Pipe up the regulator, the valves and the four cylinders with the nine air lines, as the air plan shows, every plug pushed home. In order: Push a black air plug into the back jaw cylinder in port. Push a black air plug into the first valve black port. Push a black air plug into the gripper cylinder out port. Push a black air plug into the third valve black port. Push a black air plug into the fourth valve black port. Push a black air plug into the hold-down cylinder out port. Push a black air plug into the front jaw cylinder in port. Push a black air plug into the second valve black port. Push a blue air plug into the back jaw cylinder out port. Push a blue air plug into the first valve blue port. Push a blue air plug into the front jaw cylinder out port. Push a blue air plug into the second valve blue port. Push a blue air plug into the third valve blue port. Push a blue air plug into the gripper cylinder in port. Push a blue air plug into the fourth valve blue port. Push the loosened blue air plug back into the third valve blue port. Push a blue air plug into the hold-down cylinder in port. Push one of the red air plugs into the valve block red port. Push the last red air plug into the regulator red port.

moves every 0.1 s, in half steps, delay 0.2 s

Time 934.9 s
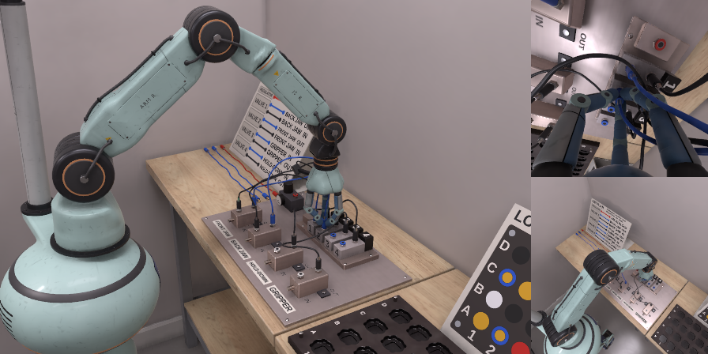C526 R534667538501600500595499530005t500490646i509505646m490507647e471547520

R498494500
R498492500
hold
hold
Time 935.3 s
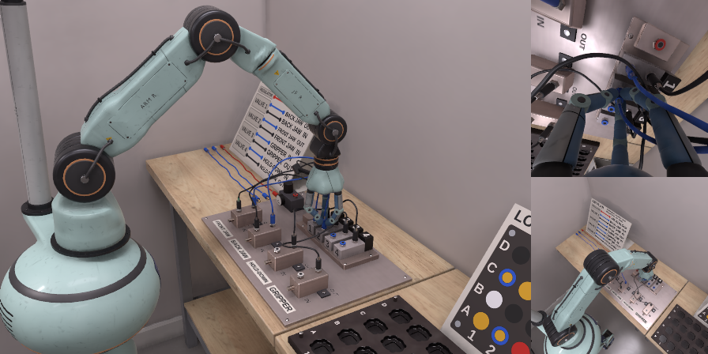C526 R534667538500600500595500530006t500490646i509504647m490507647e471547520

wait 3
R498496500t500522486i472485477m529481476
Rt500510493i485492489m516489488
R498498500t500495499i502502498m499499497
R498494500t500490500i508506500m492503499
R498480500t500490501i509506500m492503499
R498464502i509506501m492503500
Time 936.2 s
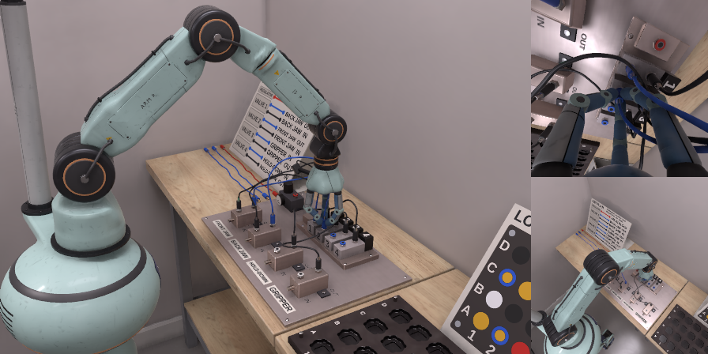C526 R534667538500600500595500530012t500486645i511506646m487508646e471546520

R498450502t500498501i504502501m497501501
R500438500
R500428498i499499500
R500424498m501500500
